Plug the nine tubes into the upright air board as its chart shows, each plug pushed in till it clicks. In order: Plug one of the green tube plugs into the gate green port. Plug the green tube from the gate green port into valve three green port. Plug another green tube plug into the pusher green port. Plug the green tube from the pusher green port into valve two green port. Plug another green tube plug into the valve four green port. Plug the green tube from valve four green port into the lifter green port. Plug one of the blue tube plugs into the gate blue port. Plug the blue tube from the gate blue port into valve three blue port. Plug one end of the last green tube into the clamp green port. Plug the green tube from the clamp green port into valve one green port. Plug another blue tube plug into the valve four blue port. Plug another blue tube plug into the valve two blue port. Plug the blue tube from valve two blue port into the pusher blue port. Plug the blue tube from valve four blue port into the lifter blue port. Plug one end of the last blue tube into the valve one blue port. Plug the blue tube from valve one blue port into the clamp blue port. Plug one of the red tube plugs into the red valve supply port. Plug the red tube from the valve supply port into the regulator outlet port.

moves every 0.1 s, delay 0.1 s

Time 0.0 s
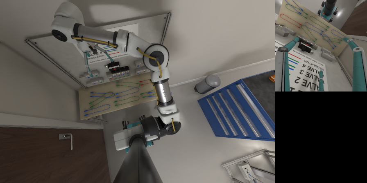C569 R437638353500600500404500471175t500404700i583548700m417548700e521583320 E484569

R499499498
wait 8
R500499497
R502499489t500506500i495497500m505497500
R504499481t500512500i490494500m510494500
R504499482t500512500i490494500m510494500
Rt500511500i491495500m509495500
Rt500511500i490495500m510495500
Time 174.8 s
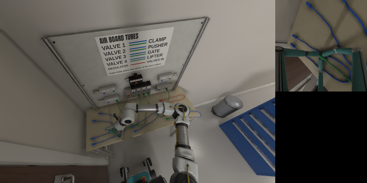C553 R450720306447584487581554520012t500486666i510505667m488505666e576659325 E484553

hold
hold
hold
R499495500
R499489500
R499482500
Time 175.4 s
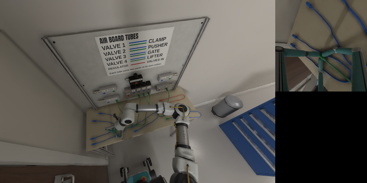C553 R450719306447584487581554520012t500487666i510505666m489505666e576659325 E484553

R499476499500501500500
R500472502500505501500
R502469505500508501500
R504469509500514502500
R505469512500518503500e515479495
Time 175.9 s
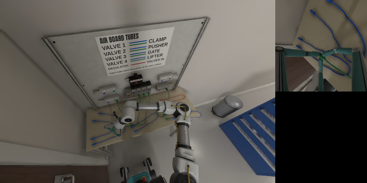C553 R450711307446583489582555517012t500487666i510505666m489505666e577655324 E484553

R505470514500521504500e516477494
R505470516500522504500
R505470516500522504500
R505470516501523504500
R506470516501523504500
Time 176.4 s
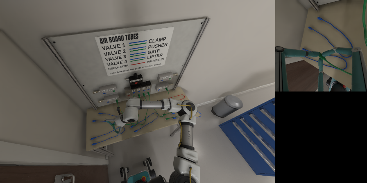C553 R452698315441581505580559494012t500487666i510505666m489505666e582646323 E484553

R506470516502523504500
R505471516502523504500
R505470516502523504500
R505470516502523503500
R505470516502523503500e496474495
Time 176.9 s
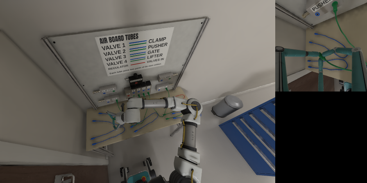C553 R454686323441577526570564470012t500487666i510505666m489505666e583636321 E484553

R505470516503523503500e493474495
R505470516503523503500e490473494
R505470516503523503500e488474494
R505470516503523503500e487474494
R505471516504523503500
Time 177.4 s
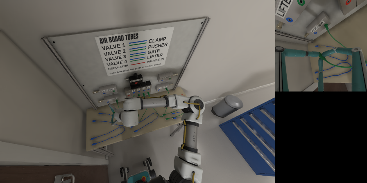C553 R457674332449573546554568451012t500487666i510505666m489505666e579625318 E484553

R505470516504523502500
R506470516504524502500
R506471516504523502500
R505473517504522501500
R503476519504520501500
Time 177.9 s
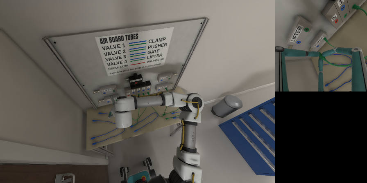C553 R461663341465569564533573440012t500487666i510505666m489505666e572615316 E484553

R499483523503516500500
R495492528502511500500e487497500
R493499532e492503502
R491504532
R493504523
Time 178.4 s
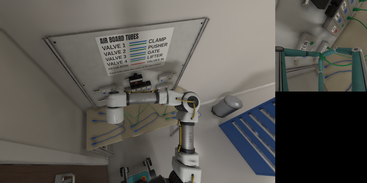C553 R461656352479566572520575437012t500487666i510505666m489505666e564610315 E484553

hold
R498500503
hold
hold
hold
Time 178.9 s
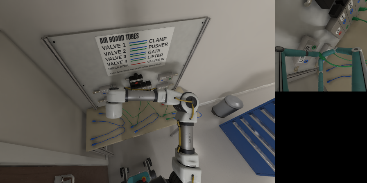C553 R460657357479566572520575437012t500487666i510505666m489505666e563611315 E484553

R498499502501500501500
R497500505502500501500
R496502509503501502500
R496502510503501502500
R496502510504501501500
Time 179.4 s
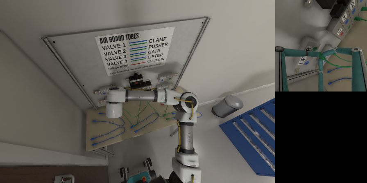C553 R459657359478564574518577438012t500487666i510505666m489505666e563611315 E484553

R496501509504500501500
R497501508
R497500506
R498499505
R497499504
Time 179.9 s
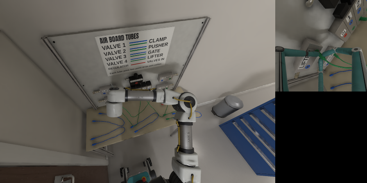C553 R458658364478561576517579441012t500487666i510505666m489505666e563613316 E484553

R497496503503500501500
R498494502505500502500
R498493500
R499494500503500501500
hold
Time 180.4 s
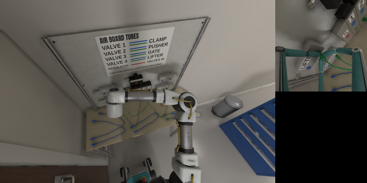C553 R458657365477558578516581444010t500489665i510505666m489506666e563613316 E484553

Rt500501500m510495495
Rt500499502i490496495
hold
Rm510496495
Rm510497495
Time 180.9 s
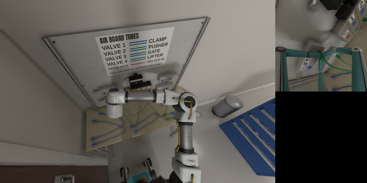C553 R458656365477557579516582445009t500491664i510504666m489505666e563613316 E484553

R499498501502501500500i489497494
R499499502507501502500m511497495
R499499502512501503500i489498495
R499499502516500504500
R498498503517500505500e499500500
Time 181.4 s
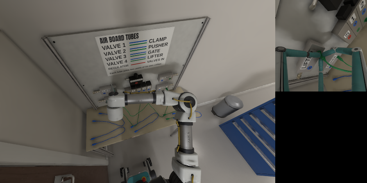C553 R458656366476550583514586452009t500491665i510505666m489506666e563613316 E484553

R498498503517500505500
R498497503515500504500t500502498i491495495m509495496
R498497503510500503500
hold
Ri491496496
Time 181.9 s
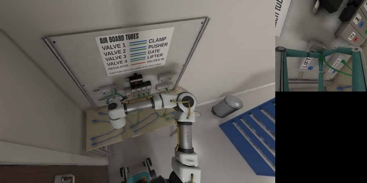C553 R457655367473532591509595470008t500492663i510505666m489505665e562613316 E484553

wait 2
R499497501i494497498m506498498
R499498500t500501500i499499500m501499500
R500498498t500499500i501500500m499500500
R500499496t500498500i501501500m499501500
R501499492t500497500i501501500m498501500
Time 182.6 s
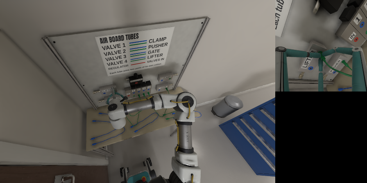C553 R457655367473531591508595470009t500492664i511505666m488505666e562613316 E484553

R502500489500499500500t500497500i502502500m498502500
R502500486m498501500
R503501487t500497501i502502500
R502500490t500496503i501501501m500501501
Rt500496503i501501501m500501501
